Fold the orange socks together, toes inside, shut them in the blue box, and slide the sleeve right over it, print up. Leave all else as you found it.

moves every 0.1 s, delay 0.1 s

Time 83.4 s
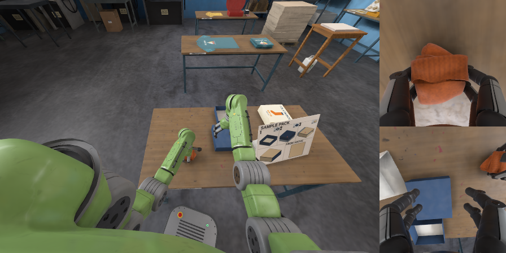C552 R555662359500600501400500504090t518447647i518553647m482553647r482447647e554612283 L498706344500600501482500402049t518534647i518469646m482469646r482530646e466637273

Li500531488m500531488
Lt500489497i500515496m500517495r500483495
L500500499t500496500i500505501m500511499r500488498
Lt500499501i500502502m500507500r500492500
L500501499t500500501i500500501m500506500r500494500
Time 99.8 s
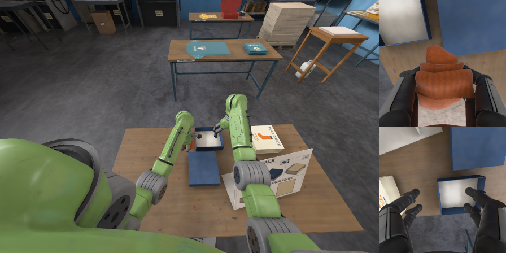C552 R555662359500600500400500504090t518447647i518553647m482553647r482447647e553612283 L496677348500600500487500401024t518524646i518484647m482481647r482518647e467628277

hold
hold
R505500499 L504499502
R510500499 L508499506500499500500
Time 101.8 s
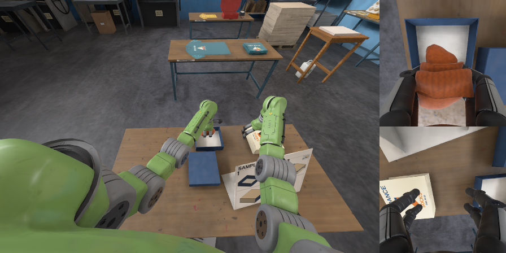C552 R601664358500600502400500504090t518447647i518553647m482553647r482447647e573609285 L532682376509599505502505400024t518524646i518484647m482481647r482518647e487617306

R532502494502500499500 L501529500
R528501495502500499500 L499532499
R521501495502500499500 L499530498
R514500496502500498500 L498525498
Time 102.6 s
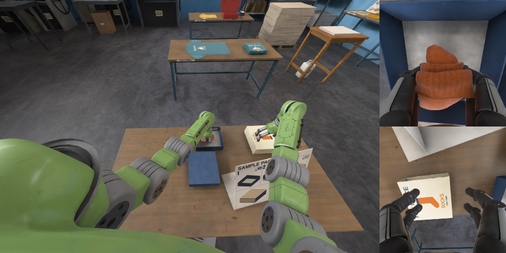C552 R620665355502600507400502504090t518447647i518553647m482553647r482447647e582609283 L534703377511599507503507400024t518524646i518484647m482481647r482518647e489619309

hold
hold
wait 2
R497498499 L498498498
hold
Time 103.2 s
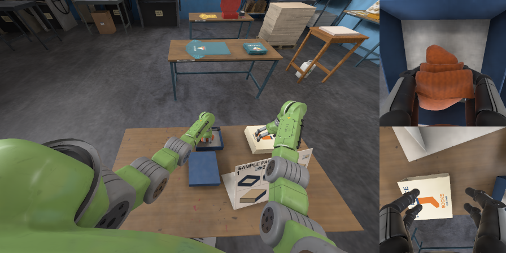C552 R620665355503600507400502504090t518447647i518553647m482553647r482447647e582609283 L534704378511599507503507400024t518524646i518484647m482481647r482518647e489619309

R498498499 L498499498
hold
hold
L499499500i500501500r500498499
L499500500t500508502i500490502m500492502r500509501
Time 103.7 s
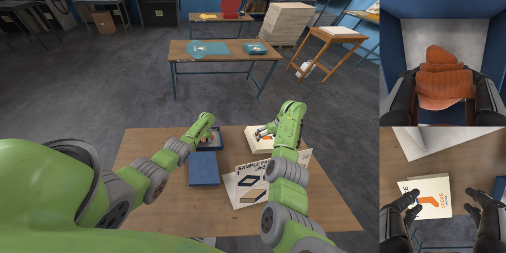C552 R620665356503600507400502504090t518447647i518553647m482553647r482447647e581609283 L534704377511599507503507400024t518524646i518484647m482481647r482518647e488619308

Lt500524502i500470502m500473502r500528502
L498500499t500533500i500458500m500461500r500540500
L498500499t500528498i500464498m500466498r500538498
Lt500515498i500479497m500480497r500533495
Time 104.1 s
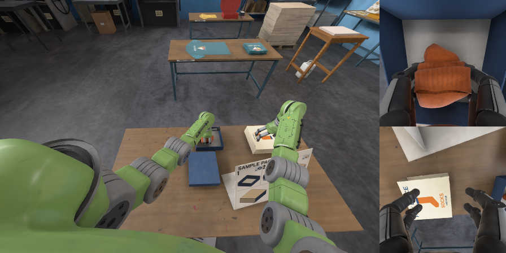C552 R620665356503600507400502504090t518447647i518553647m482553647r482447647e581609283 L534704378511599507503507400070t518546649i518460649m482459649r482536649e489619309

Lr500525494
Lr500516495
R499499499 Lr500502499
Lr500492502
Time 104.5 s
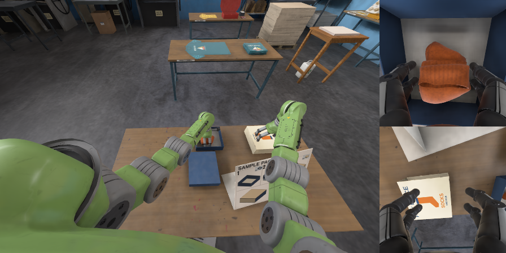C552 R620665356503600507400502504090t518447647i518553647m482553647r482447647e581609283 L534704378511599507503507400105t518561647i518439647m482439647r482571644e489619309

Lr500490503
Lr500492503
hold
Lr500496501
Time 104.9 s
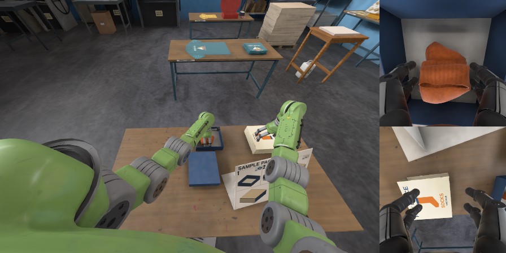C552 R620665356503600507400502504090t518447647i518553647m482553647r482447647e581609283 L534704378511599507503507400106t518561647i518439646m482439646r482564646e489619309

Lr500496501
L499500499r500496501
L499499499r500496501
L498492498r500495501
L497482498
L496470497r500499500
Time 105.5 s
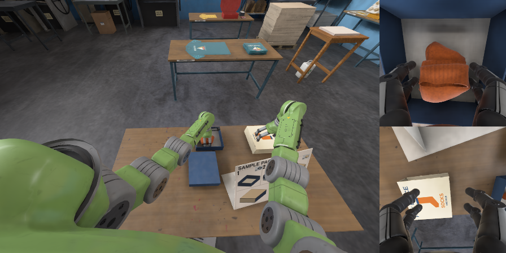C552 R620665356503600507400502504090t518447647i518553647m482553647r482447647e581609283 L533703378511599507503507400106t518561647i518439646m482439646r482560647e488619309

L495463496500499500500r500502500e495502493
L494466496500497500500
L493473497499495500500
L493481498498490500500
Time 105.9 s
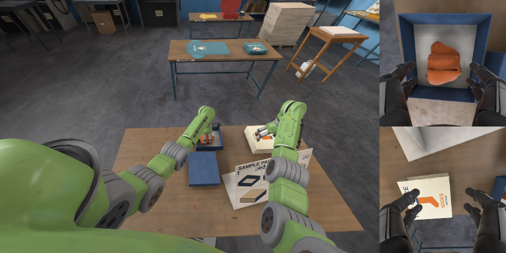C552 R620665356503600507400502504090t518447647i518553647m482553647r482447647e582609283 L532689377511599508505508400106t518561647i518439646m482439646r482560647e486620304

L494487498498484501500
L494489498498482501500
L493490498498482500500
L492492498498482500500
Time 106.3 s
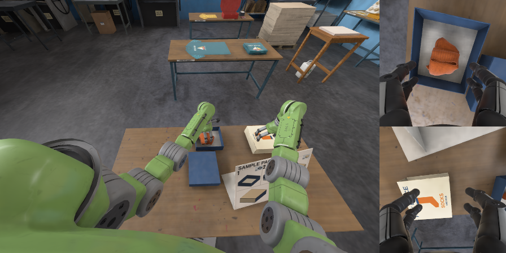C552 R620665356503600507400502504090t518447647i518553647m482553647r482447647e582609283 L529683376509599508525505403106t518561647i518439646m482439646r482561647e485619303

L492494499498482501500
L492496499498482501500
L493496499498482500500
L493498499498482500500
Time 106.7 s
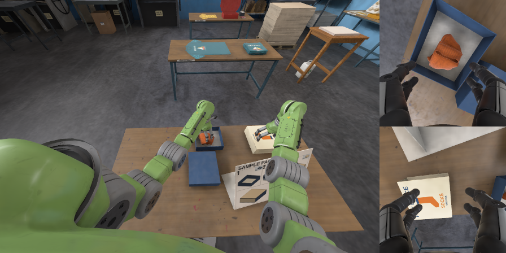C552 R620665356503600507400502504090t518447647i518553647m482553647r482447647e582609283 L526680376507600507551503414106t518561647i518439646m482439646r482561647e484617303

L494498500498482501500
L493499499498482501500
L493499499499482500500
L493499499499482500500
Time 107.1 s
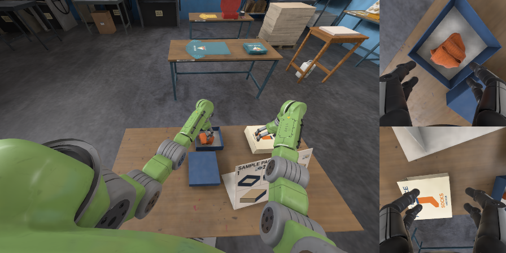C552 R620665356503600507400502504090t518447647i518553647m482553647r482447647e582609283 L524680376504600506572501431106t518561647i518439646m482439646r482561647e484616304

L493499499498482501500
L493500500498482501500
L493500500499482500500
L494500500499482500500e500499504
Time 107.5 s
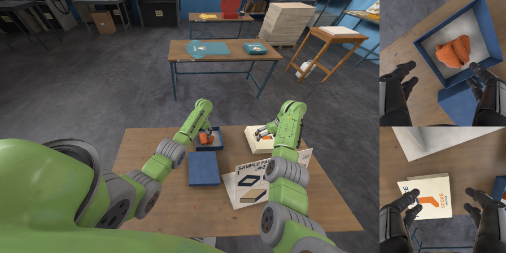C552 R620665356503600507400502504090t518447647i518553647m482553647r482447647e582609283 L521680376502600504588500453106t518561647i518439646m482439646r482561647e483614305

Re501496502 L494500499498482501500
L494500499498482501500e501497505
L493500499499483500500
L493502499498484500500
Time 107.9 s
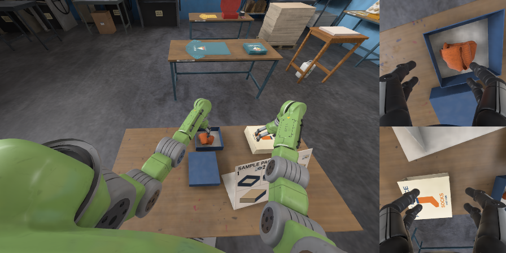C552 R620665356503600507400502504090t518447647i518553647m482553647r482447647e582609283 L519680377500600502598500479106t518561647i518439646m482439646r482561647e483614305

L495500500499485500500
L496501499499489501500
L497500499499493501500
L498499499500496500500
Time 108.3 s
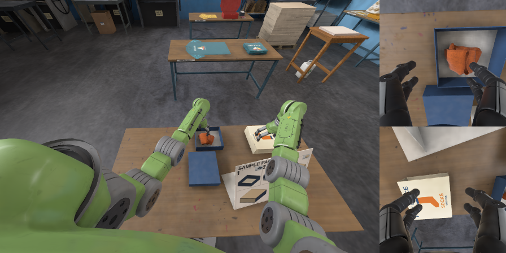C552 R620665356503600507400502504090t518447647i518553647m482553647r482447647e582609283 L517681377499600500600501500106t518561647i518439646m482439646r482561647e483613306

hold
hold
hold
L502500499t500497500i500503500m500503500r500499500
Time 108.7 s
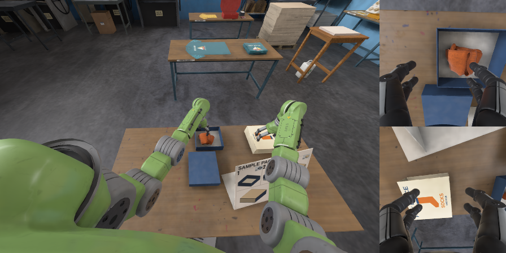C552 R620665356503600507400502504090t518447647i518553647m482553647r482447647e582609283 L516681377499600500600501504106t518561647i518439646m482439646r482561647e482612306

L506501500t500491500i500509500m500509500r500493500
L510502500501501499500t500488500i500513500m500513500r500489500
L513503500i500513500m500513500r500489500
L514505501501500498500t500494500i500513500m500513500r500489500
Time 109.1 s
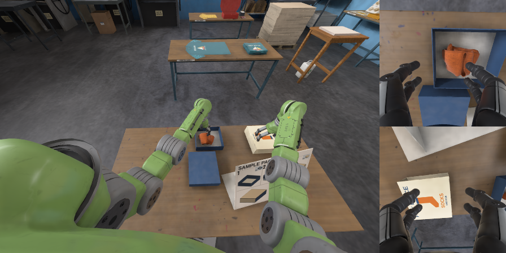C552 R620665356503600507400502504090t518447647i518553647m482553647r482447647e582609283 L520682377500600501600500503086t518551647i518449646m482449646r482553647e484612307

L514507501502500498500t500497500i500513500m500512500r500489500
L512509501t500496500i500512500m500512500r500489500
L511509501502500499500t500494500i500512500m500512500r500489500
L509509501502500498500t500492500i500512500m500512500r500488500
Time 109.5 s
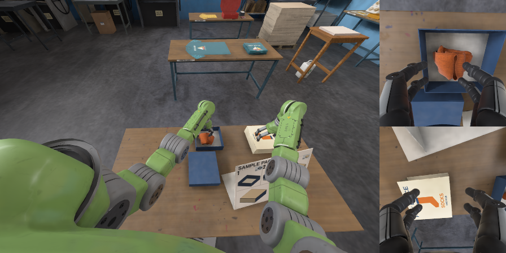C552 R620665356503600507400502504090t518447647i518553647m482553647r482447647e581609283 L525685378502600502600498503069t518546647i518462646m482462646r482542647e487612309

L506511500t500490500i500506500m500510500r500488500
L504512500t500488500i500505500m500505500r500494500
L502512500t500488500i500504500m500503500r500494500
L501509500t500498500m500504500r500495499
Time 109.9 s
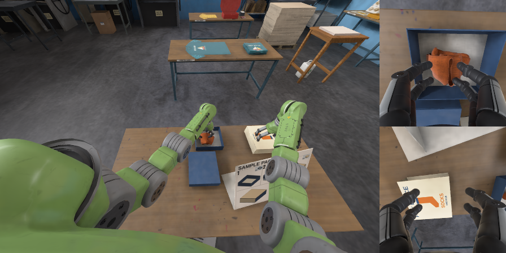C552 R620665356503600507400502504090t518447647i518553647m482553647r482447647e581609283 L529691379503600503600497503045t518533647i518472646m482474646r482529647e489612310

L500506499t500491498i500517496m500517496r500481495
L500502499t500496500i500501500m500501500r500498500
Lt500491498i500507498m500507498r500492498
Lt500488497i500512496m500512496r500488496
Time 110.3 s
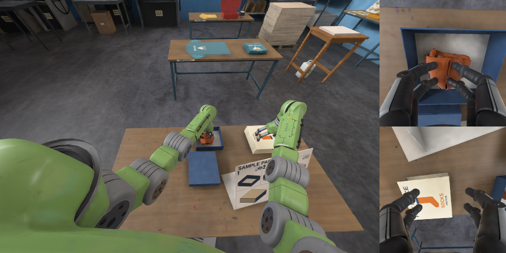C552 R620665356503600507400502504090t518447647i518553647m482553647r482447647e581609283 L529693379503600503600497503028t518525646i518481645m482482645r482519645e489612311

Lt500490497i500512496m500512496r500488496
Lt500496500i500506499m500505499r500495499
Li500499502m500499502r500501502
Lt500502502i500496503m500495503r500504503
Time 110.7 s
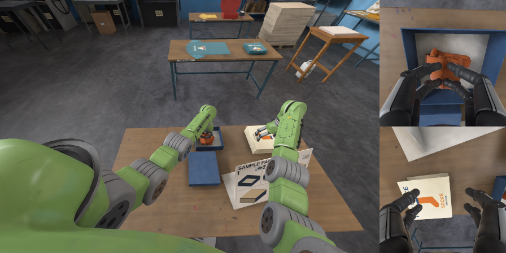C552 R620665356503600507400502504090t518447647i518553647m482553647r482447647e581609283 L529693379503600504600497503009t518515644i518491642m482491642r482509642e489612311

L499501499i500496502r500504502
L500503499t500501501i500497502m500497502r500503502
L500504499
L501504499m500498501
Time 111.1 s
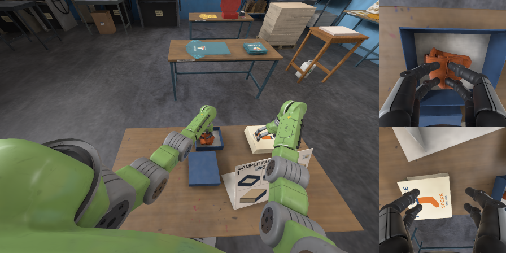C552 R620665356503600507400502504090t518447647i518553647m482553647r482447647e581609283 L530694379503600504600497503015t518517646i518486645m482487645r482513645e490612311

L500505499
L500505499
L500505499i500499500r500501500
L500505499501500500500
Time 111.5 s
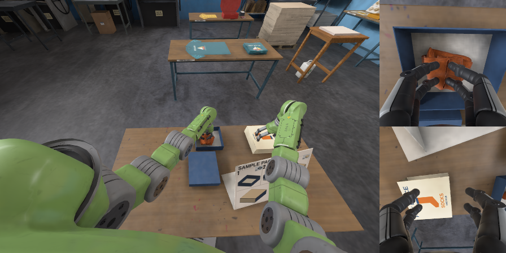C552 R620665356503600507400502504090t518447647i518553647m482553647r482447647e581609283 L530697379503600503600497503016t518517646i518486646m482486646r482514646e490612312

L500505499
L501504500
L501504499
L501505499t500501501
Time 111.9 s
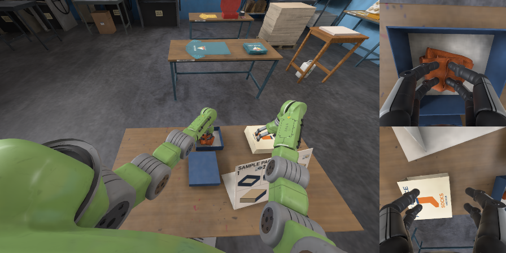C552 R620665356503600507400502504090t518447647i518553647m482553647r482447647e581609283 L531699380503600504600497503016t518517646i518485646m482486646r482514646e491612313

L500504499
L499502498
hold
hold
